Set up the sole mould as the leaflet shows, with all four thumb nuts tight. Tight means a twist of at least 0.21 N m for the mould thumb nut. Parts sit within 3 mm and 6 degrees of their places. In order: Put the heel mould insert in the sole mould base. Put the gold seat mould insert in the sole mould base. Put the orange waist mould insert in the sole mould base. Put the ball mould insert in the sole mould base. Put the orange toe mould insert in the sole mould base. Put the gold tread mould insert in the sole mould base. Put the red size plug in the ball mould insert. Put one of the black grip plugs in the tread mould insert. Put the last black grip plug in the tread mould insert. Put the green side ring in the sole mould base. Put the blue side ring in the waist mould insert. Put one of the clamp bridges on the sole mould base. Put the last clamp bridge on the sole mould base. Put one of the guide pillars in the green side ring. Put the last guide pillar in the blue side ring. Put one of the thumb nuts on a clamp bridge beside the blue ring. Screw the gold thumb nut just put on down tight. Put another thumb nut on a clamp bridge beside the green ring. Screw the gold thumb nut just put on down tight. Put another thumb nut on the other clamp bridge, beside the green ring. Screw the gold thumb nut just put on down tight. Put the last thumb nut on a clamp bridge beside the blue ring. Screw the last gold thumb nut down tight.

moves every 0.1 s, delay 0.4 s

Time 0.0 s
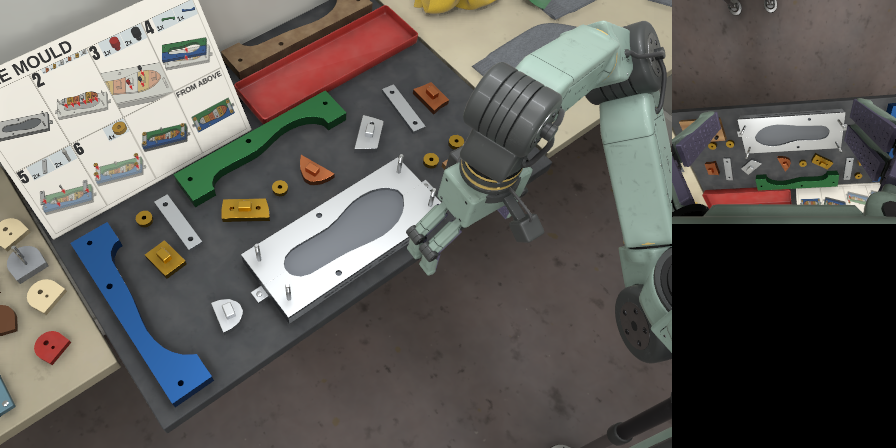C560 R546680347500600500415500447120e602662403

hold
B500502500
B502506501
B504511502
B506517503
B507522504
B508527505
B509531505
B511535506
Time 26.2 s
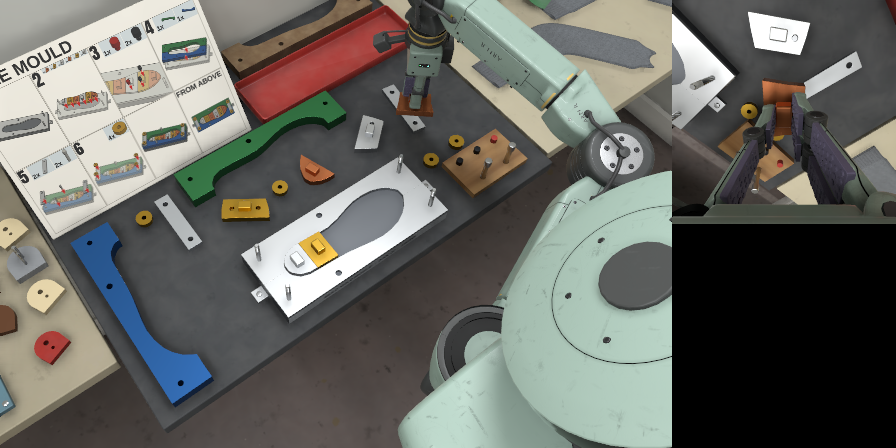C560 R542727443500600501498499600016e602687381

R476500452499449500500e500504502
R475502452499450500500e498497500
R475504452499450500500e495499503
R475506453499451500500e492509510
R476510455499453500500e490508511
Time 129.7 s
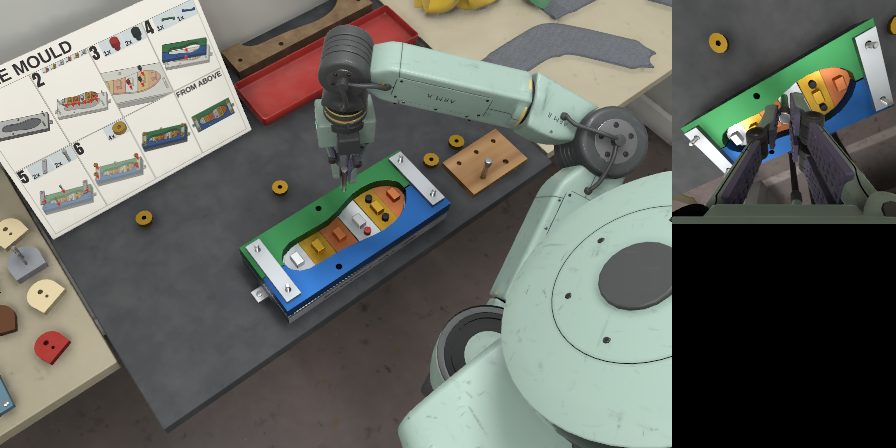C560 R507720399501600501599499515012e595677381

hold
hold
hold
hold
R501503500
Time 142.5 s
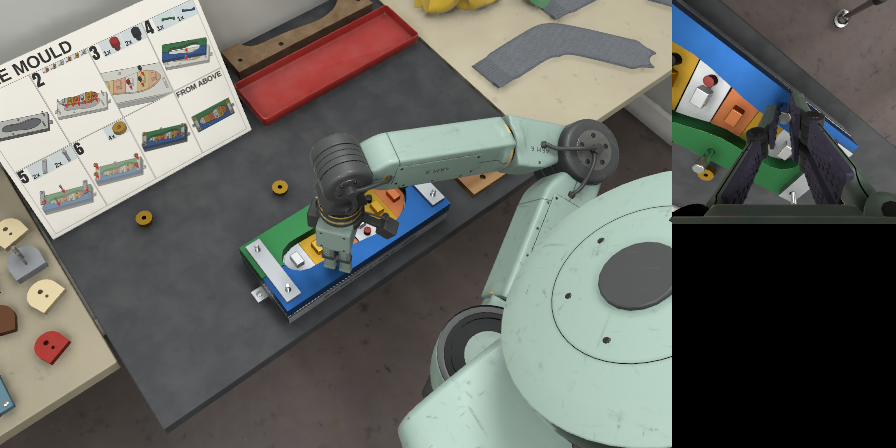C560 R509736368502600499473499404012e594694388

hold
hold
R501491501
R501481501e501487496
R501473502500501500500
R503470505500502500515
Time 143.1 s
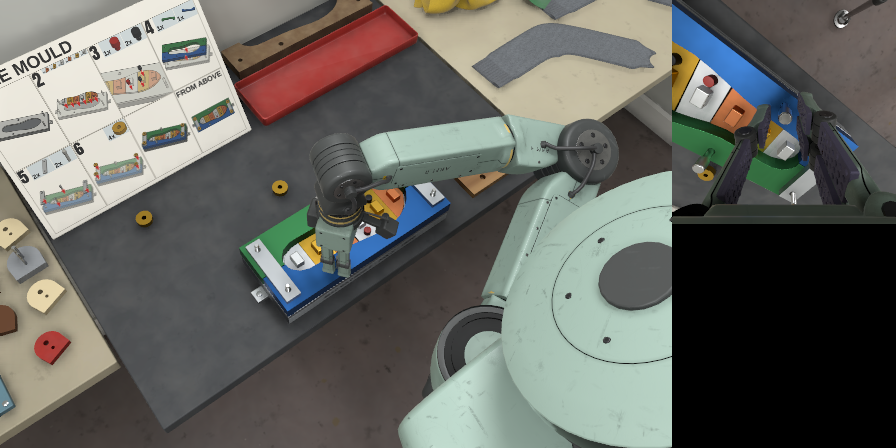C560 R509736368502600499473499404028e594694388

R513478518500507500500
R523487532500512500500e529493481
R531495542500516500500e538491473
R536499548501518500500e536498474
R537504551501519500500e530508480
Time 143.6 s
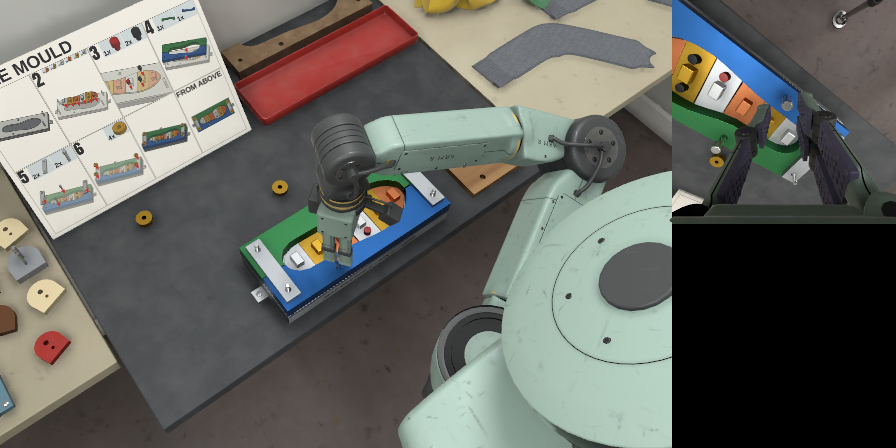C560 R509726369502600499471499404028e594688386

R536508550501519500500e524507482
R535509550501519500500e520494479
R535509550501519500500e515492482
R536511551501519500500e511500489
R536514548501519500500
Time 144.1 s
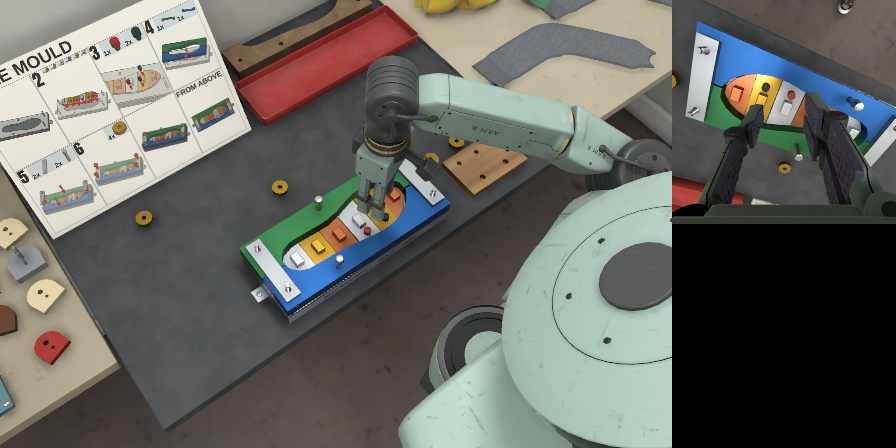C560 R526723391501600498445499417043e611688375

R536516548502519499500
R536518548502518499500
R532521544501516499500
R528523539501515500500
R521523530502512500500
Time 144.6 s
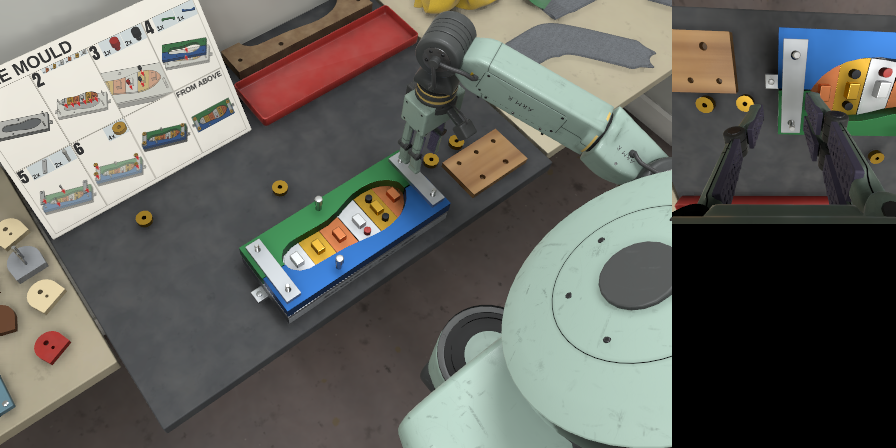C560 R546729417499600498419498441043e618688367

R514521520502508499500
R508517512501504499500
R503513506
R501508503501501500500
hold
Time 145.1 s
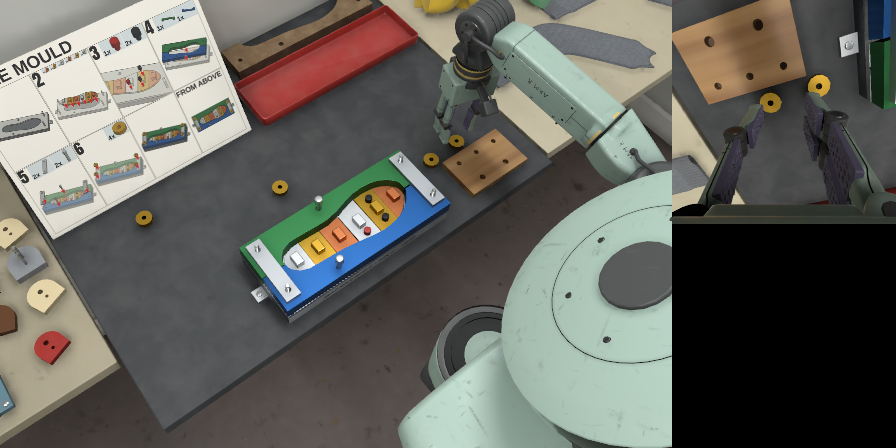C560 R564740439499600499405499467043e619695369

hold
hold
R500506500
R500513500
R500517499
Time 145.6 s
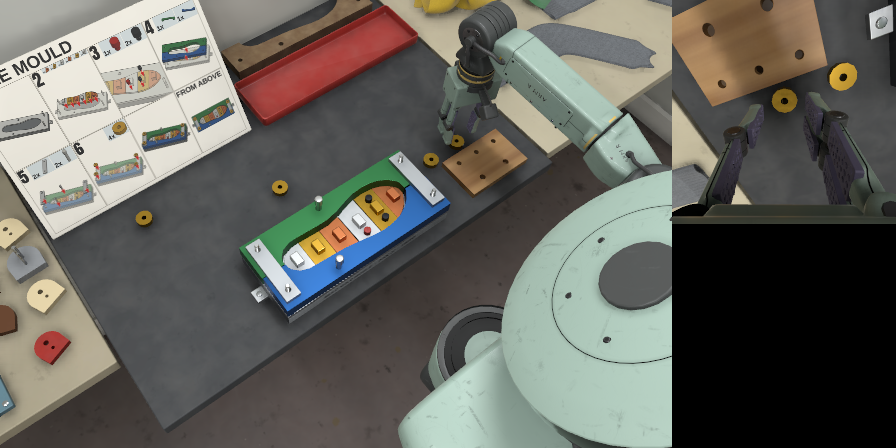C560 R566745442500600500404500472043e619697370

R500515499
R500511500
R500506501500500500472
hold
hold
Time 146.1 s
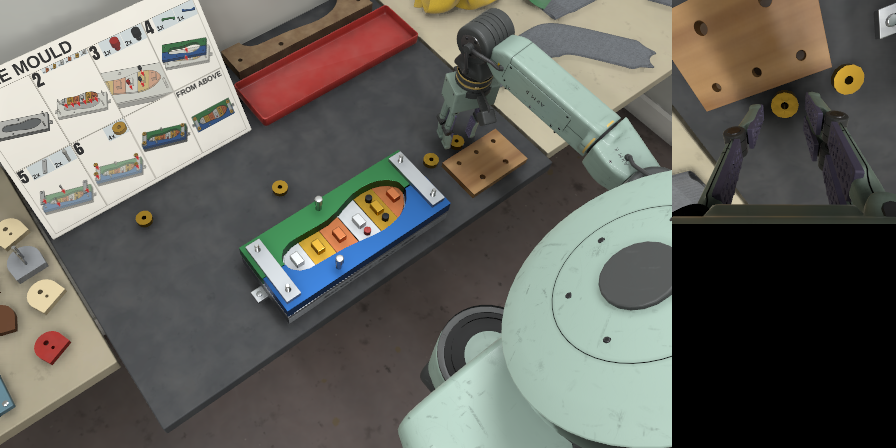C560 R566750442500600500404500472043e619700370

hold
hold
hold
R500499500
R500494500
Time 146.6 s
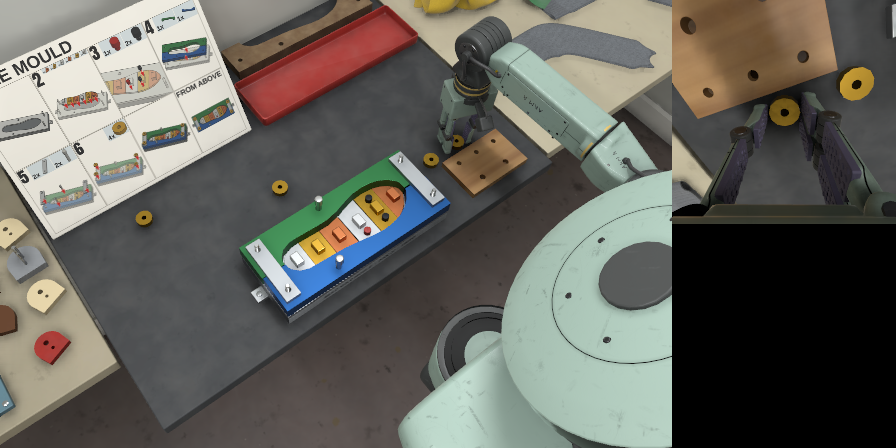C560 R566753442500600500404500472030e619701370

R499488500
R499483500
R499479500
R500482500
R500486500
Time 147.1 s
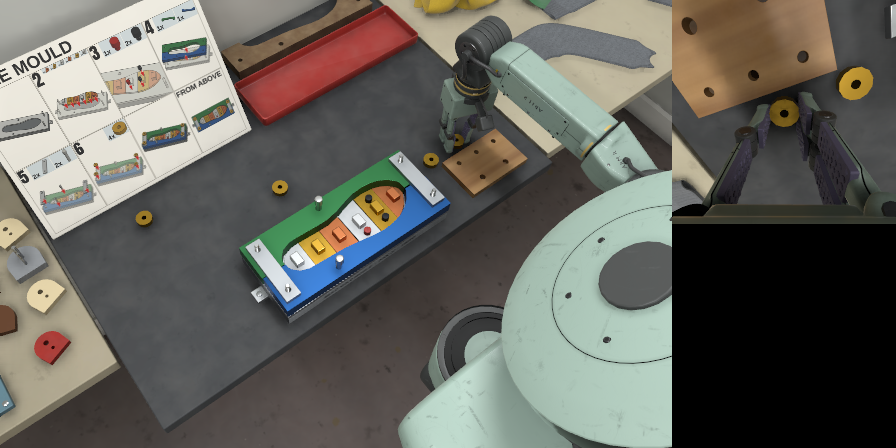C560 R566752442500600500404500472028e619701370

R500493500
hold
hold
hold
hold
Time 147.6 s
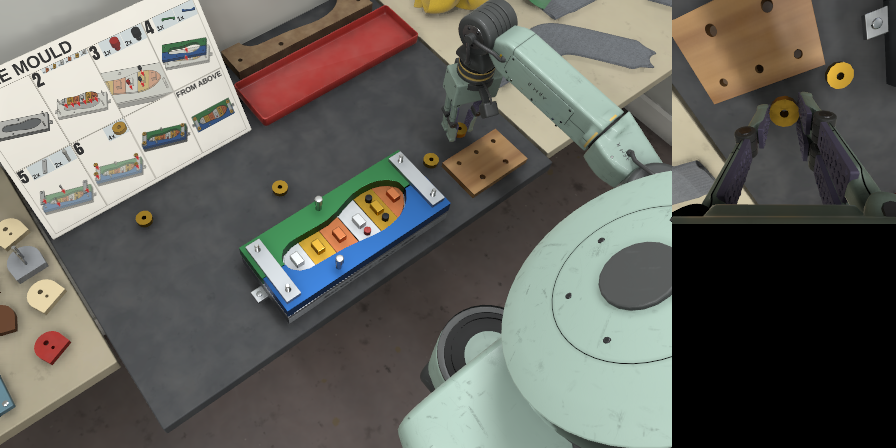C560 R566743442500600500404500472028e618696370

R498493494500498500500
R494486486500495500500
R490480473500490500500
R486478462499486500500
R484477454499484500500
R482479451499482500500
R481482451499482500500
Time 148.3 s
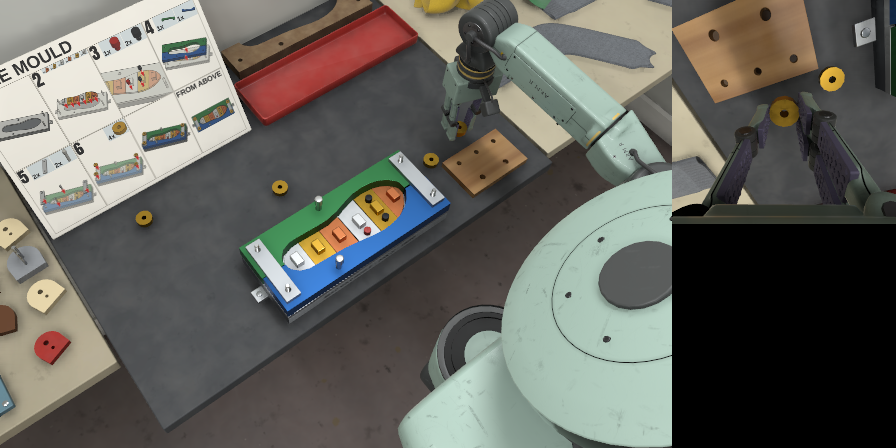C560 R565740440500600501405500468028e619695369

R482488456499483500500e504493491
R484496464499486500500
R487503471499489500500
R492509482499494500500
R497510491499497501500
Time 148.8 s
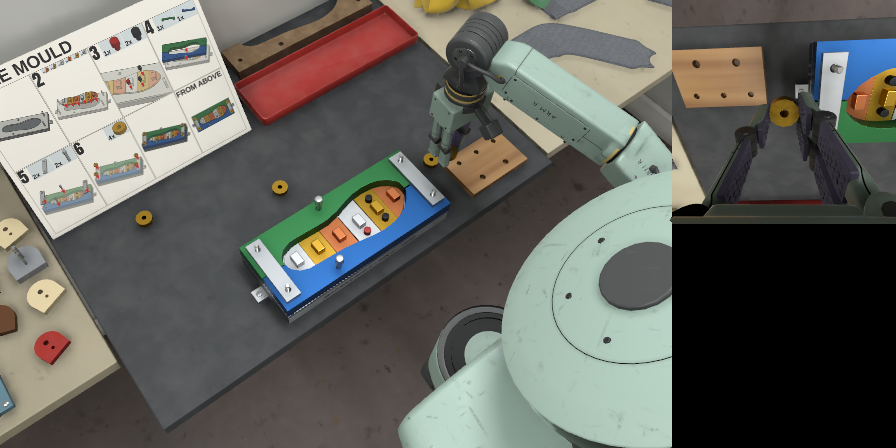C560 R556729418500600501417501444028e624690361

R499507497
hold
hold
hold
R500502500
